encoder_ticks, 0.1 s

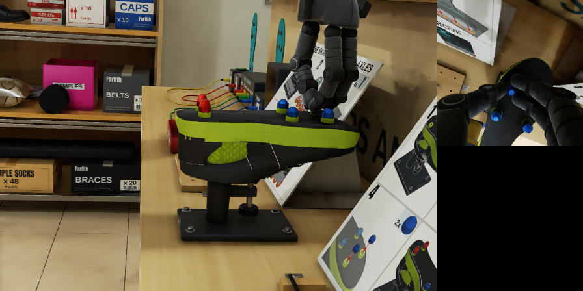R joints 151 15 -139 95 -60 56 -132, 753 -111 211, 0 0 -100, 36 -93 0, 7, tips 0 -17 177, 15 10 179, -15 14 178. Torso joints 326. Base. Camera 473 -968 359, 14 96 -26, 99 -13 7
3769,2217,471,3127,1370,2680,549,7,0,-17,177,15,10,179,-15,14,178,326,0,0,2048

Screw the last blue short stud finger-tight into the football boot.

3751,2230,503,3120,1324,2664,723,0,0,-9,174,15,8,177,-15,10,176,326,0,0,2048
